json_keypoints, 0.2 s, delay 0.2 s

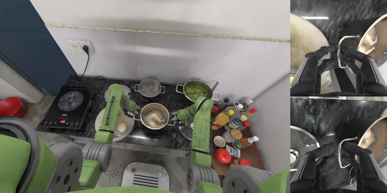R 428 -146 862, 3 34 -94, 7 94 34, 18, tips 19 -17 146, 18 17 146, -18 16 146, -18 -17 147. L 446 122 860, -2 -33 -94, -7 -94 33, 18, tips 17 18 146, 18 -17 146, -18 -16 147, -18 17 146. Base. Camera 103 9 1600, 56 7 -83, 12 -99 0
{"right": {"points": [424.5, -187.0, 974.4, 426.4, -163.6, 855.2, 429.0, -128.1, 868.2], "thumb": [18.6, -17.2, 146.3], "index": [18.4, 16.8, 146.5], "middle": [-18.4, 15.9, 146.3], "ring": [-18.4, -17.0, 146.5]}, "left": {"points": [449.1, 161.7, 972.7, 444.8, 103.6, 866.0, 447.4, 139.7, 853.2], "thumb": [17.4, 17.6, 146.3], "index": [18.4, -16.7, 146.4], "middle": [-18.4, -16.3, 146.6], "ring": [-18.4, 16.6, 146.2]}, "base": [0.0, 0.0, 0.000]}

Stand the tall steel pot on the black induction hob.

{"right": {"points": [426.6, -187.3, 975.7, 428.1, -165.4, 855.9, 430.5, -126.8, 870.1], "thumb": [18.6, -18.6, 146.2], "index": [18.4, 19.2, 146.0], "middle": [-18.4, 18.1, 146.1], "ring": [-18.4, -19.5, 146.5]}, "left": {"points": [449.4, 162.2, 975.2, 445.5, 102.9, 869.0, 447.8, 141.5, 855.2], "thumb": [18.2, 18.4, 146.5], "index": [18.4, -18.0, 147.0], "middle": [-18.4, -18.1, 146.9], "ring": [-18.4, 18.5, 146.5]}, "base": [-0.2, 0.0, 0.000]}
